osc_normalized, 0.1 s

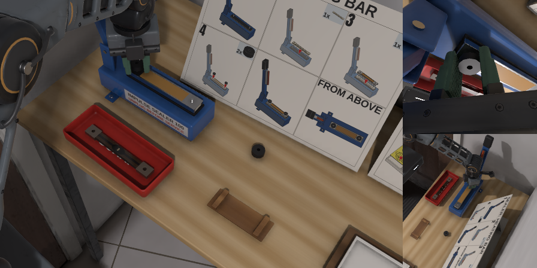R 552 162 94, 0 0 -100, 75 -66 0, 25. Camera 107 -375 815, 45 37 -81, 65 -76 2

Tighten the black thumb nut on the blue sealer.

[0.000, 0.000, 0.000, 0.001, 0.008, 0.255, 0.17]
